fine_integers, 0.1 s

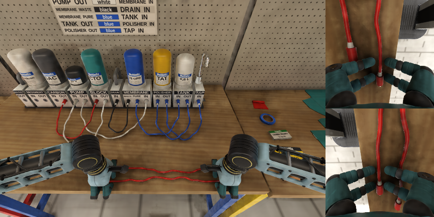R 332 -208 -7, 0 0 -100, 100 -1 0, 15, tips 19 -15 109, 19 16 109, -19 16 109, -19 -16 109. L 331 197 -8, 0 0 -100, -100 0 0, 15, tips 19 15 109, 19 -16 109, -19 -16 109, -19 16 109. Base. Head 0 45. Camera 132 0 570, 71 0 -71, 0 -100 0
33170,-20818,-741,-22318,-22062,-17,1520,1859,-1540,10910,1857,1600,10902,-1857,1592,10894,-1857,-1578,10898,33094,19736,-779,22193,-22230,34,1496,1857,1549,10872,1857,-1567,10872,-1857,-1613,10864,-1857,1602,10860,0,0,0,-8,7847

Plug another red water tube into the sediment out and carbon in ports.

33204,-20908,-999,-22317,-22049,22,751,1859,-1040,10910,1857,1100,10902,-1857,1092,10894,-1857,-1078,10898,33130,19685,-1128,22200,-22217,-18,739,1857,1049,10872,1857,-1067,10872,-1857,-1113,10864,-1857,1102,10860,7,9,0,1,7825
